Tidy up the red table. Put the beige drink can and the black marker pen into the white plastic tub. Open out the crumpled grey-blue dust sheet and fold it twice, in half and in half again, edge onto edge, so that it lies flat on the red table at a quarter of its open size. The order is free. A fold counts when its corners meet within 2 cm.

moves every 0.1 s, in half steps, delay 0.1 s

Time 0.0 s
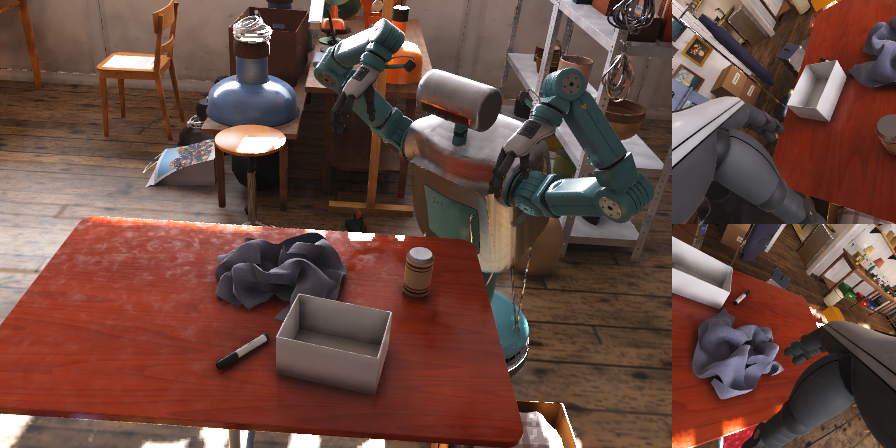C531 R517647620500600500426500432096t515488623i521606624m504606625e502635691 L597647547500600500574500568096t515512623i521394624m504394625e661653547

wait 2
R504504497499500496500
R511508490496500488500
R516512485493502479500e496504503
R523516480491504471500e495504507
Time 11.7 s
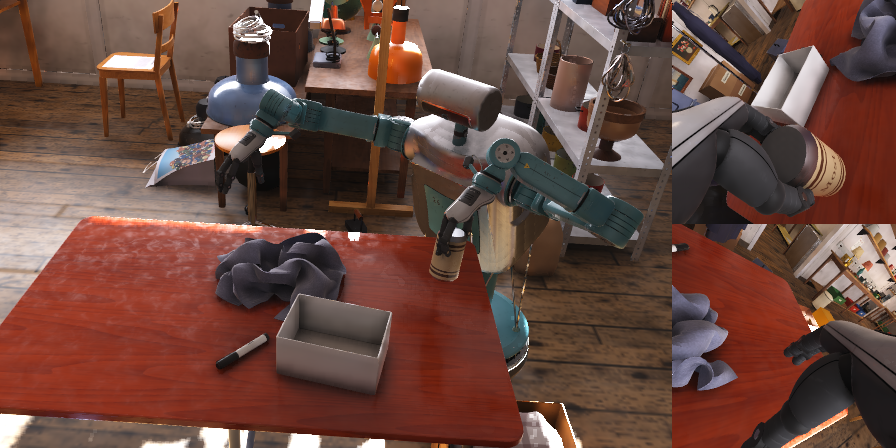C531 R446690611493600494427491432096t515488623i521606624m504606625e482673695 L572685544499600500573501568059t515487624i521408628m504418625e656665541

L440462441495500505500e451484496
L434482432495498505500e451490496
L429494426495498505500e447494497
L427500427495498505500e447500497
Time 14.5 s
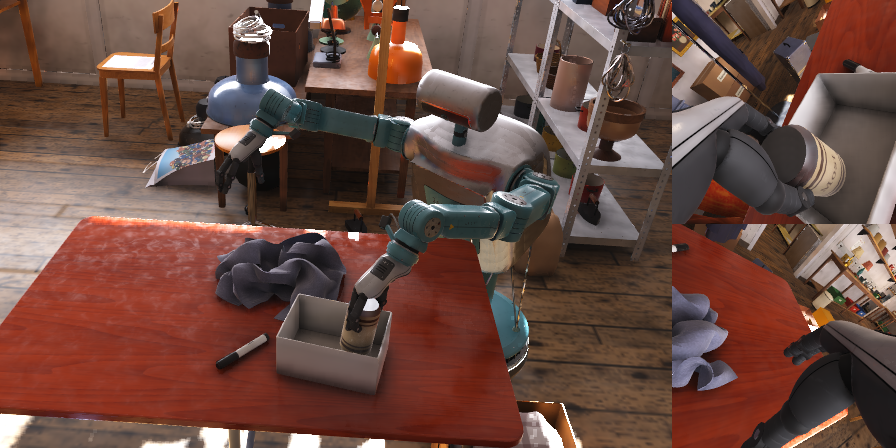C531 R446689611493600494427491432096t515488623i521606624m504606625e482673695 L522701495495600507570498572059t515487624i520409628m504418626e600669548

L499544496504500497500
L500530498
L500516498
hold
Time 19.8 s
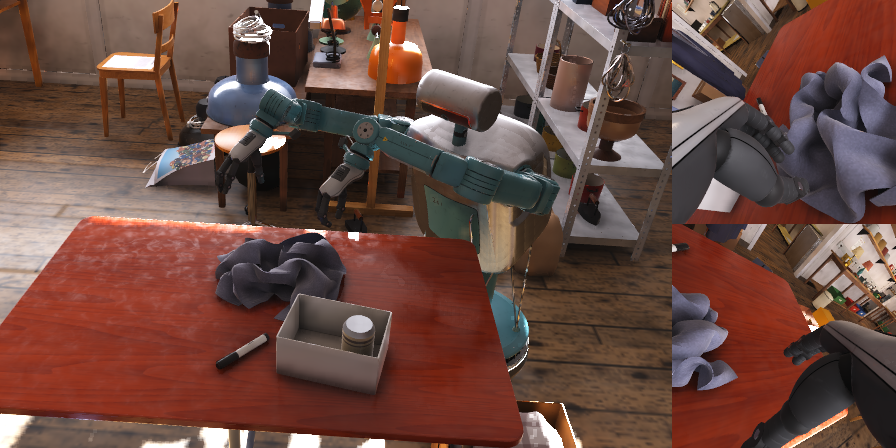C531 R446689611493600494427491432096t515488623i521606624m504606625e482674695 L504695584500600500567500574030t515476625i521431625m504431625e584657567

L491536568500490500500
L493524544502494500500
L497512521
hold
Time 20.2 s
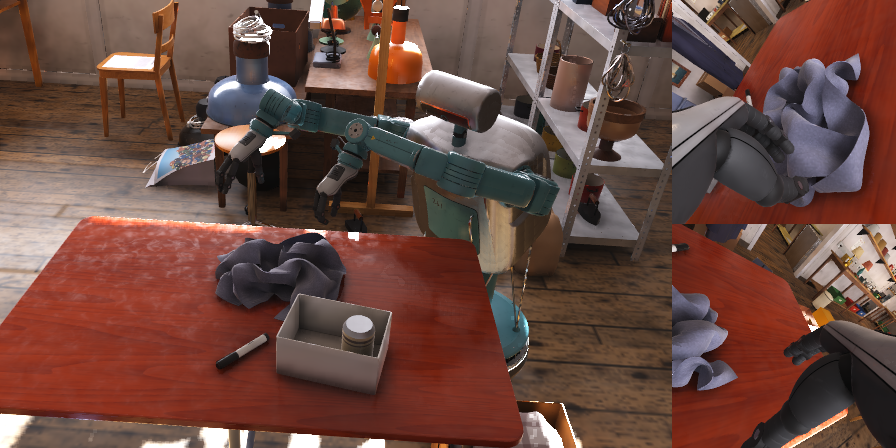C531 R446689611493600494427491432096t515488623i521606624m504606625e482674695 L502703599500600500561500579030t515475625i521431625m504431625e577658576

L500500500500500500500
hold
L500502500
L500518500
L500536498
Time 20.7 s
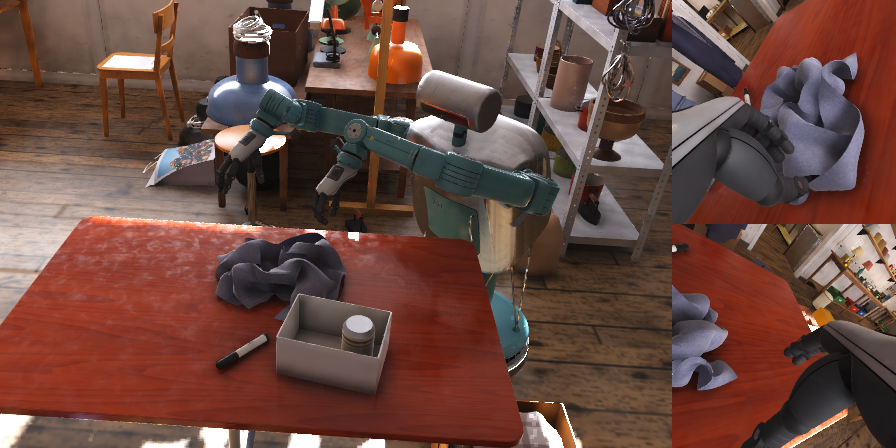C531 R446689611493600494427491432096t515488623i521606624m504606625e482674695 L502704600500600500561500579030t515475625i521431625m504431625e577659576

L500550498
L500552500
L502552502e492540489
L503550504e494540489
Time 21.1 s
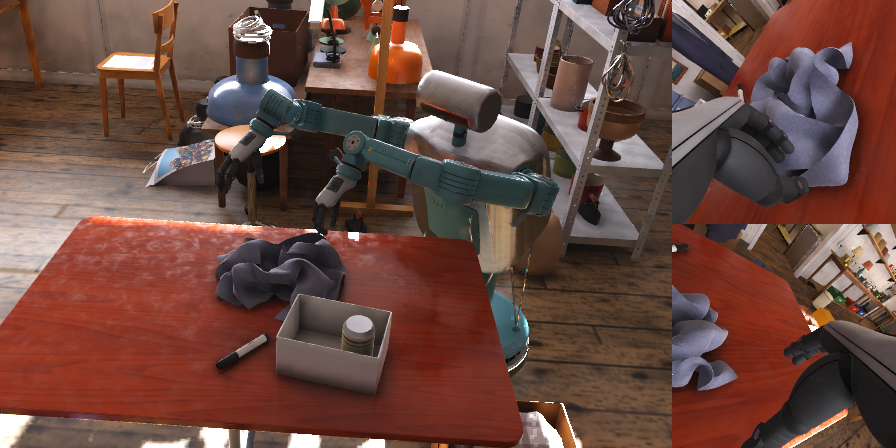C531 R446689611493600494427491432096t515488623i521606624m504606625e482674695 L502713600500600500561500579030t515475625i521431625m504431625e576663575

L508538509
L510524515
L513512518
L515510518
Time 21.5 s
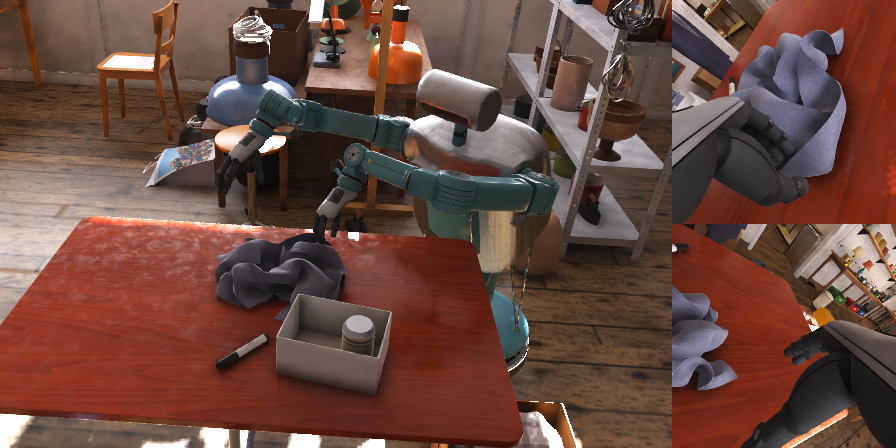C531 R446690611494600494427491432096t515488623i521606624m504606625e482674695 L503721601500600500561500579030t515475625i521431625m504431625e575669573

L510508513
hold
hold
hold
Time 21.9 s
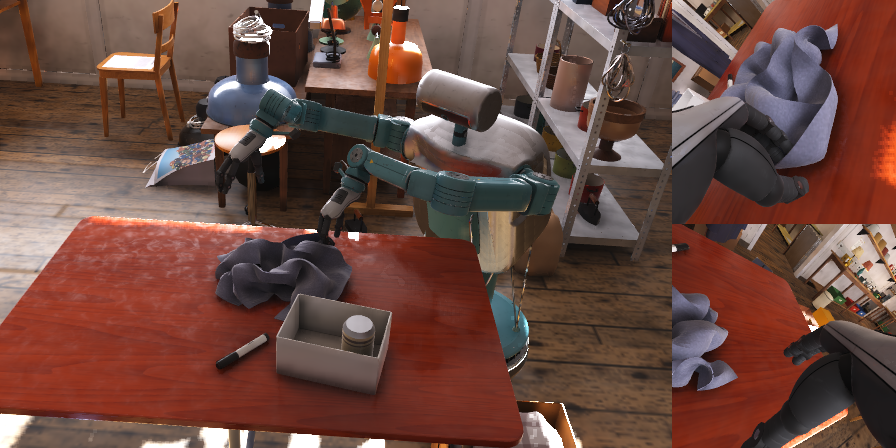C531 R446689611493600494427491432096t515488623i521606624m504606625e482674695 L505722604500600500561500579030t515475625i521431625m504431625e574670574

hold
hold
hold
Lt500497500i500501500m500501500
Lt500494500i500504500m500505500
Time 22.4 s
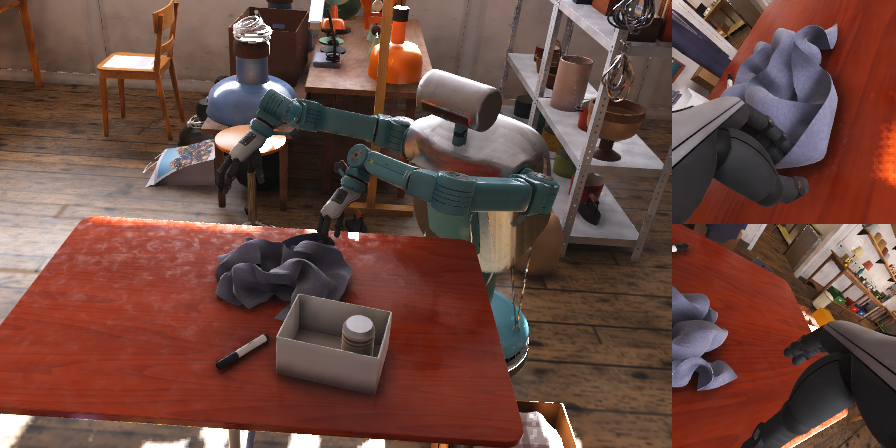C531 R446689611493600494427491432096t515488623i521606624m504606625e482674695 L505722604500600500561500579030t515475625i521431625m504431625e574670574

hold
Lt500495500i500504500m500505500
Lt500495500i500504500m500505500
Lt500495500i500504500m500505500
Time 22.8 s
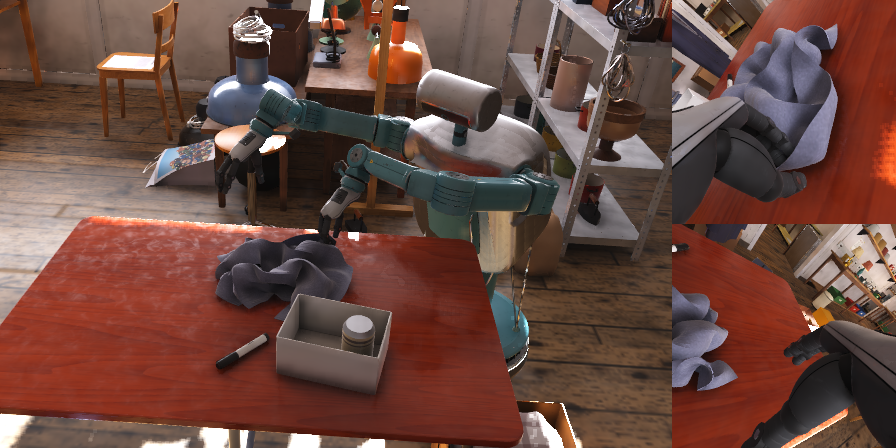C531 R446689611493600494427491432096t515488623i521606624m504606625e482674695 L505722604500600500561500579019t515470625i521435625m504436625e574670574

Lt500495500i500505500m500505500
Lt500495500i500505500m500505500
Lt499495500i500505500m500505500
Lt499495500i500505500m500505500
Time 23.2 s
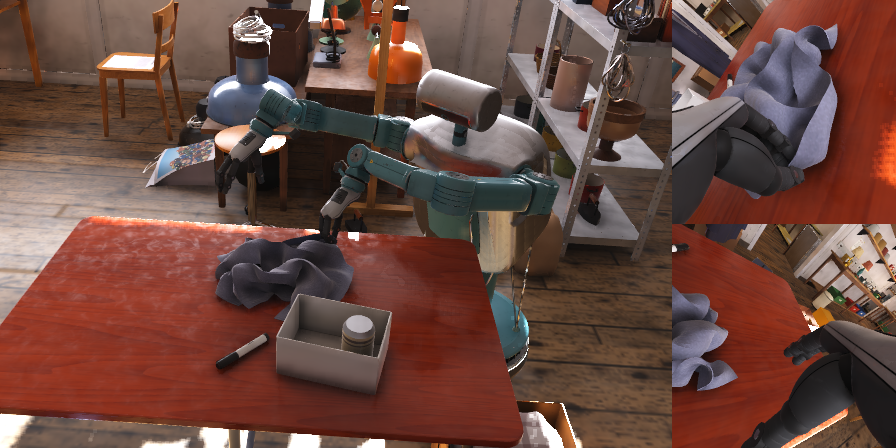C531 R446689611493600494427491432096t515488623i521606624m504606625e482674695 L505722604500600500561500579008t516464625i521440625m504442625e574670574

Lt500494500i500505500m500505500
Lt500493500i500505500m500506500
Li500506500m500506500
Lt500495499i500507499m500507499
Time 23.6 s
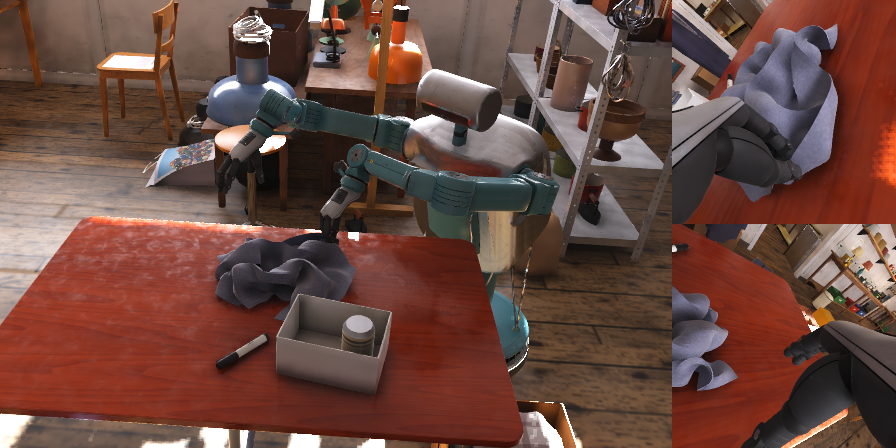C531 R446689611493600494427491432096t515488623i521606624m504606625e482674695 L505722604500600500561500579000t515459626i521444626m504447626e574670574

Lt500497498i500509497
Lt501487496m501505497
Lt501481494i499509496m501506496
Lt502477493i499511496m501507496
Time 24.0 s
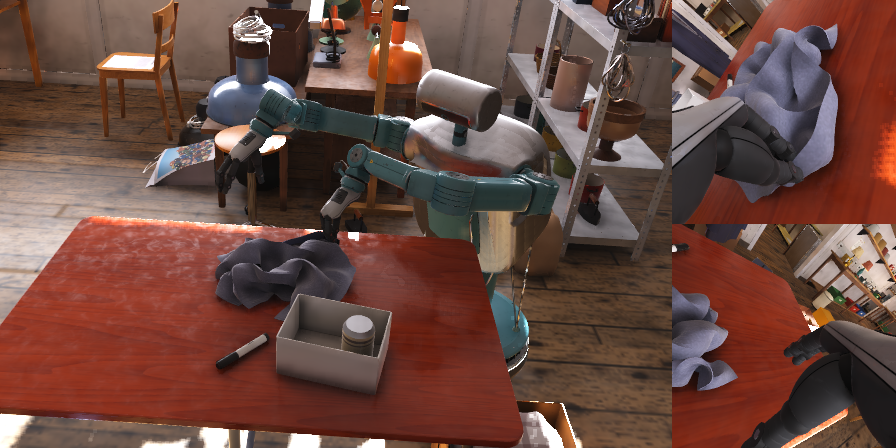C531 R446689611493600494427491432096t515488623i521606624m504606625e482674695 L505722604500600500561500579000t515462626i521448626m504450627e574670574

hold
hold
Li498513495
hold
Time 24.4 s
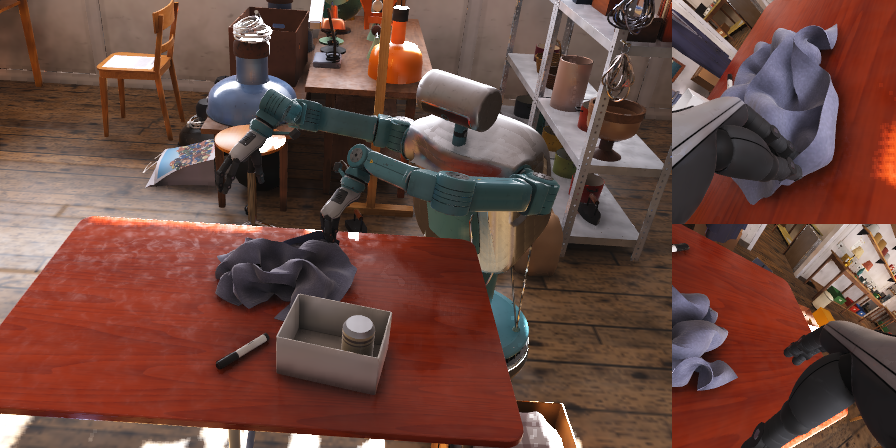C531 R446689611493600494427491432096t515488623i521606624m504606625e482674695 L505722604500600500561500579000t515460626i522446627m504448627e574670574

Rt500501500i500499500m500499500
R499510492t500506501i500494501m500493500 L507490495496502503500
R497526482502500498500t500512501i500489501m500488500 L518476489493508505500
R496536474504500497500t500515501i500486501m500488500 L529466479491512508500
R495540472504500497500t500513500i500488500m500488500 L536466474489514510500
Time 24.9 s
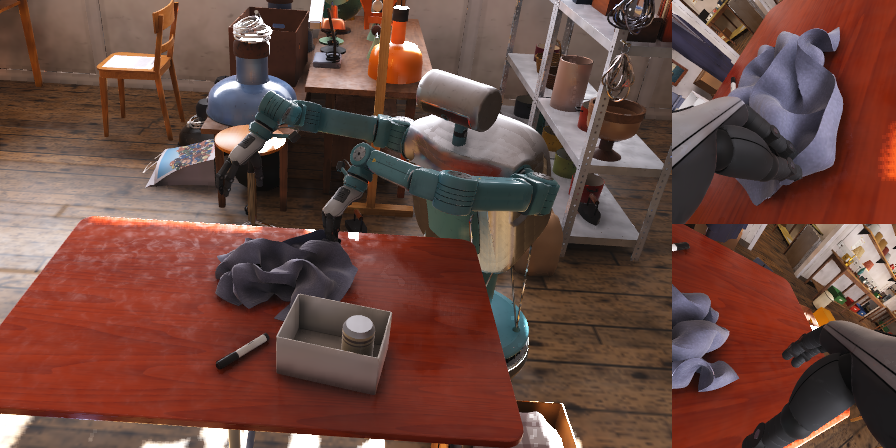C531 R445692609494600494427492432090t515494624i521599625m504600625e482674693 L507720603498600498563503578000t515460626i522446627m504448627e576668572

R495542472502500498500t500512500i500489500m500488500 L542472469489514510500
R495542470501500496500t500513500i500489500m500488500 L543478465487516510500e549478453
R493542471503500495500t500513500i500489500m500488500 L545484462487516510500e553482453
R495542470t500511500i500488500m500488500 L546488462490516512500e557488452
